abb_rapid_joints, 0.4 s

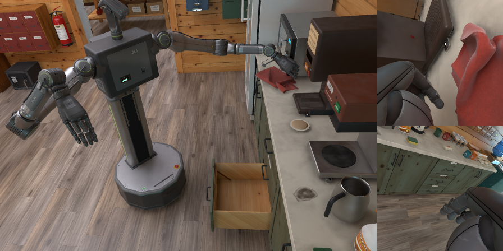R joints 46 72 117 74 -107 38, 567 -450 1247, 0 0 -100, 100 0 0, 114, tips 18 -13 147, 25 124 148, 5 125 149, -15 125 145, -33 123 122. L joints 23 66 49 69 -39 -66, 640 920 950, 21 61 -76, -95 31 -2, 20, tips 18 -29 148, 18 -82 150, 7 -52 88, -11 -48 78, -25 -47 71. Torso joints 755. Camera 1554 -623 1947, -64 44 -63, 63 77 -10
T_ROB_R: MoveAbsJ [46.0,71.5,117.1,73.6,-106.5,38.5], vmax, fine, tool0;
T_ROB_R: g_MoveTo 114.2;
T_ROB_R: Set_thumb [17.7,-12.6,147.0];
T_ROB_R: Set_index [25.1,124.1,148.4];
T_ROB_R: Set_middle [4.7,124.6,149.1];
T_ROB_R: Set_ring [-14.9,125.1,144.7];
T_ROB_R: Set_little [-33.4,122.9,122.4];
T_ROB_L: MoveAbsJ [22.7,65.7,48.8,69.1,-39.3,-66.4], vmax, fine, tool0;
T_ROB_L: g_MoveTo 19.8;
T_ROB_L: Set_thumb [18.0,-29.4,148.3];
T_ROB_L: Set_index [18.3,-81.9,149.7];
T_ROB_L: Set_middle [7.4,-52.1,88.5];
T_ROB_L: Set_ring [-11.4,-48.0,78.3];
T_ROB_L: Set_little [-25.4,-46.9,70.8];
Set_torso [754.6];

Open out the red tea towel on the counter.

T_ROB_R: MoveAbsJ [46.0,71.5,117.0,73.5,-106.6,38.4], vmax, fine, tool0;
T_ROB_L: MoveAbsJ [20.9,64.9,48.1,71.4,-37.1,-68.1], vmax, fine, tool0;
T_ROB_L: g_MoveTo 19.3;
T_ROB_L: Set_index [18.6,-81.6,149.9];
T_ROB_L: Set_middle [7.4,-52.0,87.9];
T_ROB_L: Set_ring [-11.4,-48.0,78.4];
T_ROB_L: Set_little [-25.7,-46.9,71.0];
